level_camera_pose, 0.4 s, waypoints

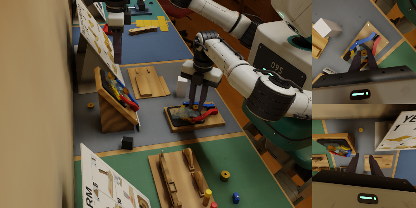R -109 496 857, 0 100 0, -6 0 100, 40. L 174 642 775, 0 100 -1, 88 0 -47, 24. Base. Camera 700, 3 64 77, 100 -5 0
R473624464500600500494500600040 L543661444500600499588500453024 B500500500

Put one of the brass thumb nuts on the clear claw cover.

L544661444501600500543500410019
